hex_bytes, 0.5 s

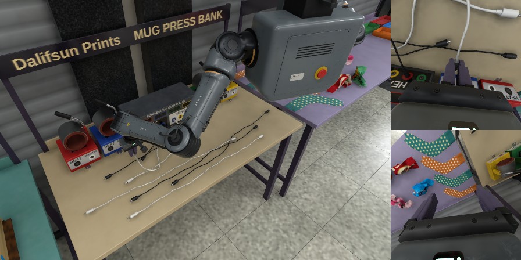R 551 387 1464, 0 100 0, -95 0 -30, 94. L -302 867 818, -15 97 21, -79 1 -62, 11. Base. Camera 1730, 0 66 75, 100 0 0

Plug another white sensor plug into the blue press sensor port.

8008008008008008000005527E0932806801810FFF800800800
